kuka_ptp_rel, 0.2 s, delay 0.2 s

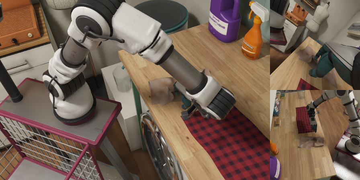R joints 105 33 17 105 30 87 -146, 367 -510 970, 25 24 -94, 67 66 34, 24, tips 15 20 124, 15 74 125, 6 43 74, -10 41 66. Camera -238 -686 1668, 61 35 -71, 40 -91 -11

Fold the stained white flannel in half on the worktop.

PTP_REL {A1 -0.33, A2 1.22, A3 0.72, A4 0.91, A5 1.54, A6 -0.23, A7 -0.45}
GRIP(29.8)
